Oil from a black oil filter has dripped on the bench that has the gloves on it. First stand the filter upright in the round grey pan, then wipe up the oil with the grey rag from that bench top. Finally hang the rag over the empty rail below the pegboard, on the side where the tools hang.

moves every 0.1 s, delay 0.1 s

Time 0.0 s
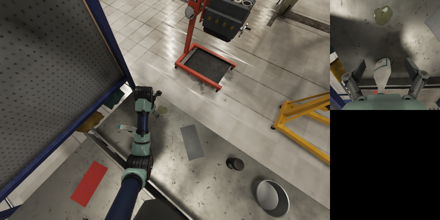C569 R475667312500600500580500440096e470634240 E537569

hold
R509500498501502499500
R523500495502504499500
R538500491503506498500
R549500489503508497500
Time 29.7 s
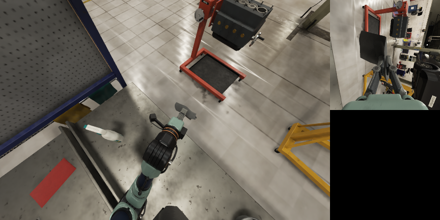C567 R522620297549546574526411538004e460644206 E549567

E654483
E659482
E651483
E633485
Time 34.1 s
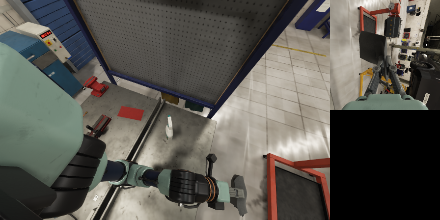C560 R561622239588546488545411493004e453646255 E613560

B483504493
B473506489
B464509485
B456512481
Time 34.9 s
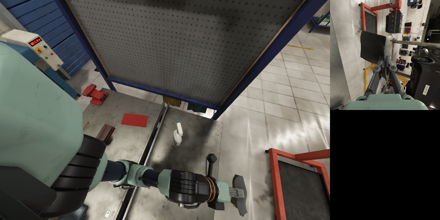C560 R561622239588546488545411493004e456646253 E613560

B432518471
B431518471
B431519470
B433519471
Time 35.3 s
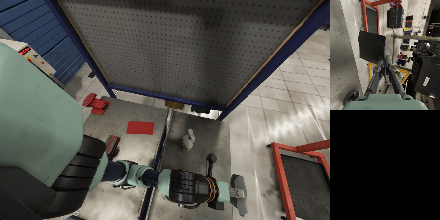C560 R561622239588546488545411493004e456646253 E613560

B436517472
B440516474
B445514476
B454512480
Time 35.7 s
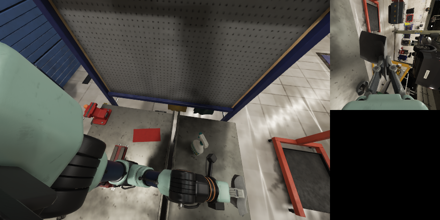C560 R561622239588546488545411493004e455646253 E613560

B460510483
B469508487
B478506491
B488503495
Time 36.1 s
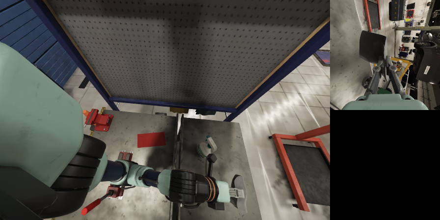C560 R561622239588546488545411493004e454646254 E613560

B494501497
B493500496
B484499493
B472499488
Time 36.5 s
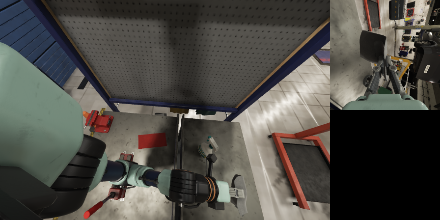C560 R561622239588546488545411493004e453646255 E613560

B462499484
B454500480
B446500476
B440500473
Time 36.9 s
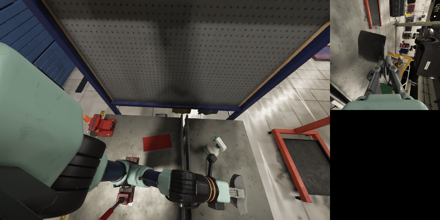C560 R561622239588546488545411493004e455646254 E613560

B435499471
B431499469
B429500469
B428500468
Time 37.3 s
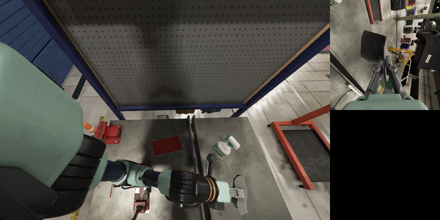C560 R561622239588546488545411493004e456646254 E613560

B430500469
B432500469
B435500471
B439500473
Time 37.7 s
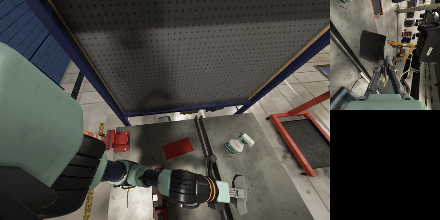C560 R561622239588546488545411493004e456646254 E613560

B446499476
B453499479
B461500483
B470500487
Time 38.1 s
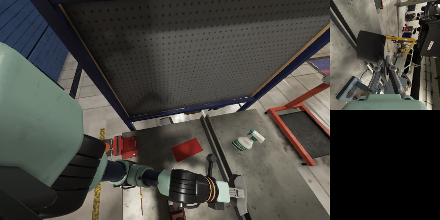C560 R561622239588546488545411493004e455646254 E613560

B480500491
B489499495
B494499496
B491497491
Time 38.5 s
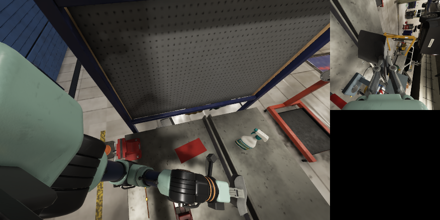C560 R561622239588546488545411493004e453646255 E613560

B482493482
B471490472
B460487463
B452485456
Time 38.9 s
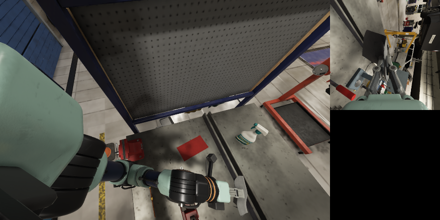C560 R561622239588546488545411493004e455646255 E613560

B446483450
B441482444
B435481439
B433480437
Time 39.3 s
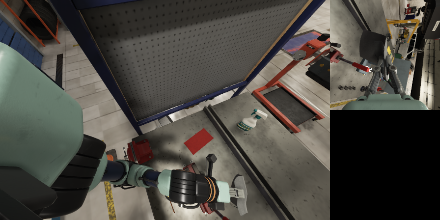C560 R561622239588546488545411493004e457646255 E613560

B433480438
B434481438
B435481439
B438482442
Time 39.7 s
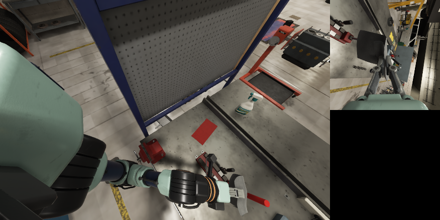C560 R561622239588546488545411493004e456646255 E613560

B443483446
B450485453
B459487461
B467489469
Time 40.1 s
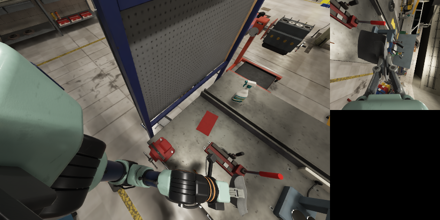C560 R561622239588546488545411493004e455646255 E613560

B476492477
B486495487
B494498494
B494498491
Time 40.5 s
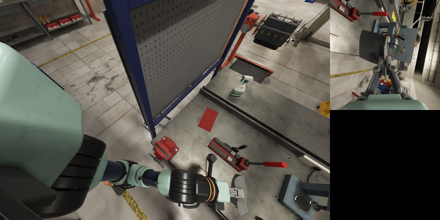C560 R561622239588546488545411493004e453646255 E613560

B486497481
B475495469
B466494458
B458492448
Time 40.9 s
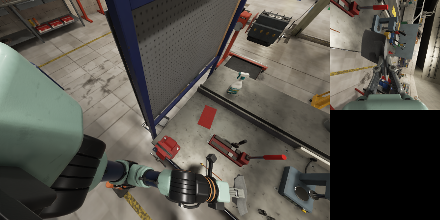C560 R561622239588546488545411493004e455646255 E613560

B451492438
B445491431
B441491425
B437491421
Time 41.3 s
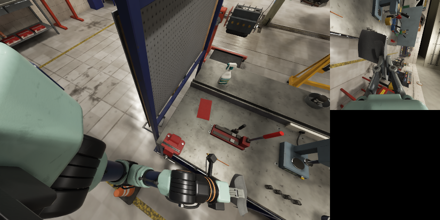C560 R561622239588546488545411494004e456646255 E613560

B436491420
R500500501500501500500 B436491419
B436491419
R500500500 B439491423
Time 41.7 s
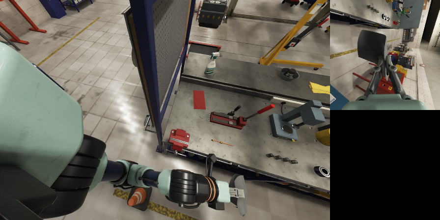C560 R561622239588546488545411493004e456646255 E613560

B441491426
B447492433
B453492441
B461493450
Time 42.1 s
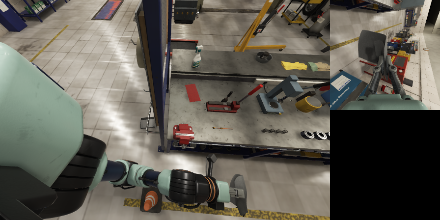C560 R561622239588546488545411493004e455646255 E613560

B468494459
B477496471
B486497482
B494499492
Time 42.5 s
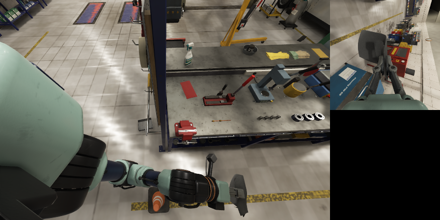C560 R561622239588546488545411493004e454646255 E613560

B494497492
B486494485
B475489473
B465485462
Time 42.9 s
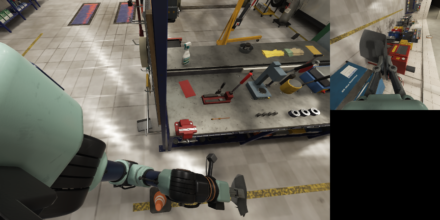C560 R561622239588546488545411493004e454646255 E613560

B457482452
B450480445
B444478439
B439477434
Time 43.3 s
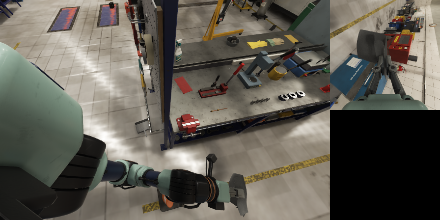C560 R561622239588546488545411493004e456646255 E613560

B436476431
B435476429
B434475427
B436476429
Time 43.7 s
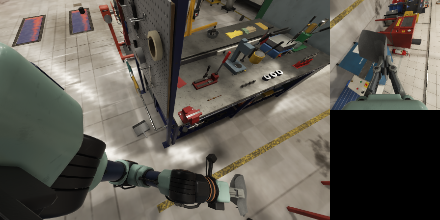C560 R561622239588546488545411493004e457646255 E613560

B438476433
B443478438
B449480444
B457483452
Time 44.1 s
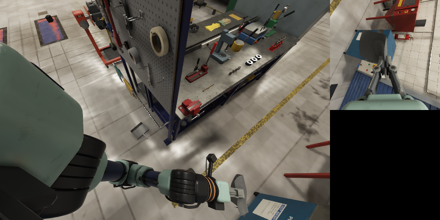C560 R561622239588546488545411493004e456646255 E613560

B465486461
B474489471
B484493482
B493497493
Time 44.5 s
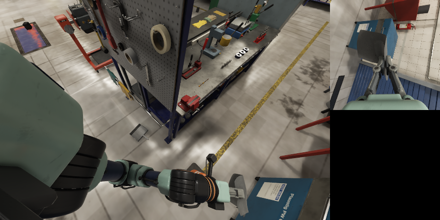C560 R561622239588546488545411493004e454646255 E613560

B494502502
B487506511
B475511518
B464515525
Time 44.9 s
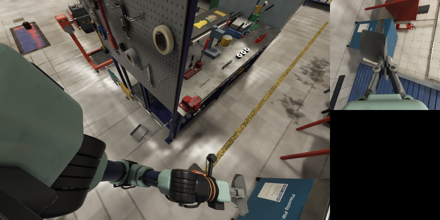C560 R561622239588546487545411493004e454646254 E613560

B454518531
B447521537
B441523541
B438525544
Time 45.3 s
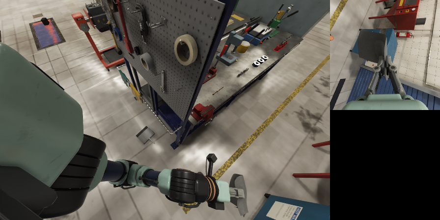C560 R561622239588546487545411493004e455646253 E613560

B437525544
B437524544
B439523543
B442523541
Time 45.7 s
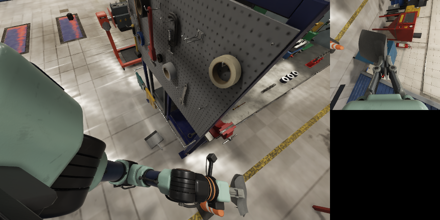C560 R561622239588546487545411493004e455646253 E613560

B448521537
B455518532
B464514525
B474511518
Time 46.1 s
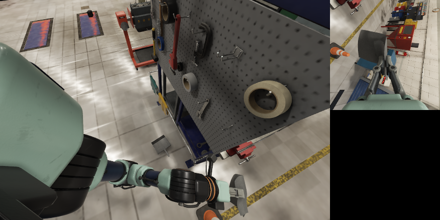C560 R561622239588546487545411493004e454646254 E613560

B484507512
hold
hold
hold
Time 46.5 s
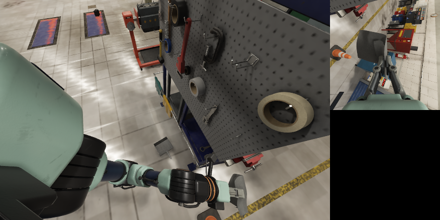C560 R561622239588546487545411493004e453646255 E613560

hold
hold
hold
hold
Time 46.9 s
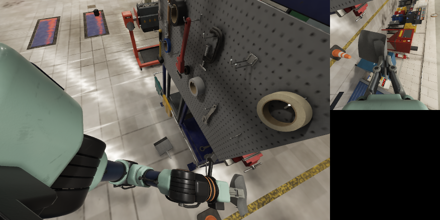C560 R561622239588546487545411493004e453646255 E613560

hold
hold
hold
hold
